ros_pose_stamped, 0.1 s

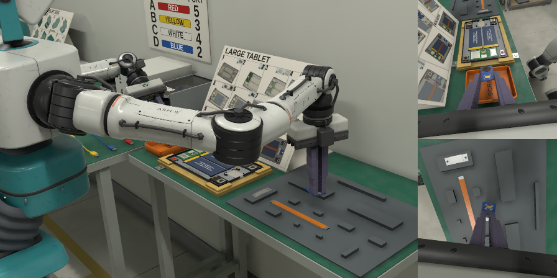R 487 -487 57, 0 -1 -100, 89 -47 1, 8. L 535 84 61, -11 -75 -66, -99 14 0, 31. Base. Camera -445 -1085 654, 65 65 -39, 69 -72 -7
right_pose: {position: {x: 0.4865, y: -0.4874, z: 0.0566}, orientation: {x: 0.856, y: 0.517, z: 0.000, w: 0.003}}
right_gripper: {position: 0.0084}
left_pose: {position: {x: 0.5354, y: 0.0835, z: 0.0611}, orientation: {x: 0.596, y: -0.687, z: 0.271, w: 0.314}}
left_gripper: {position: 0.0310}
base: {forward: 0.0000, left: 0.0000, turn_left: 0.000}

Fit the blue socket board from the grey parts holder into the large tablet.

right_pose: {position: {x: 0.4843, y: -0.4366, z: 0.0566}, orientation: {x: 0.837, y: 0.547, z: -0.001, w: -0.001}}
right_gripper: {position: 0.0074}
left_pose: {position: {x: 0.5355, y: 0.0832, z: 0.0611}, orientation: {x: 0.596, y: -0.687, z: 0.272, w: 0.314}}
left_gripper: {position: 0.0262}
